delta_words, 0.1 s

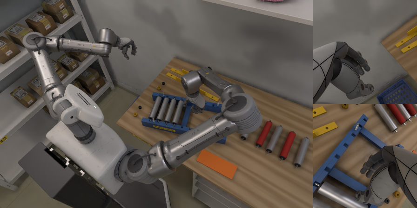R 63 974 670, -46 87 16, 83 49 -28, 41, tips 14 22 134, 25 79 136, 7 79 136, -11 44 71. L -269 881 1026, 0 100 0, -60 0 -80, 30, tips 15 -27 134, 26 -74 135, 7 -74 135, -11 -43 71. Base. Camera 1103, -10 80 59, 99 12 0

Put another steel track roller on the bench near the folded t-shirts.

R left 29 down 14 away 7 tipaway 1 ccw 1 tipleft 2t500500500m500500500r500500500 L right 0 open 1t500500499m500500500r500499499 B500500500
